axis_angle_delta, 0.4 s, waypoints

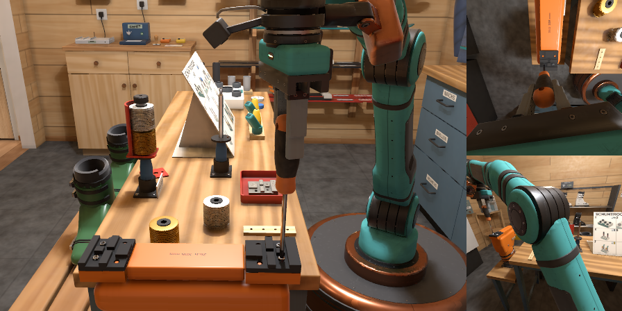R 861 -164 1114, 1 3 -100, -83 -55 -2, 31. Camera 1338 -55 1292, -87 -33 -37, -36 93 1

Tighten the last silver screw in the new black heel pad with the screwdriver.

position: 0.2 -0.1 -0.2; rotation: 0.00 0.02 -1.00 46.6; gripper: 2.1
